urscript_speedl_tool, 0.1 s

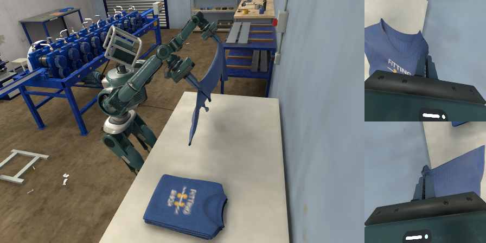R 35 486 951, 66 72 -19, -69 69 21, 4. L 211 490 1549, 66 73 -19, 70 -68 -20, 4. Base. Camera 1817, -4 58 81, 100 7 0

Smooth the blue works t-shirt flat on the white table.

speedl(in_tool([0.000, 0.000, 0.000, 0.00, 0.00, 0.00]), a=5) # right
rq_move(253) # right
speedl(in_tool([0.000, 0.000, 0.000, 0.00, 0.00, 0.00]), a=5) # left
rq_move(255) # left
set_base([-0.008, 0.000, 0.00])
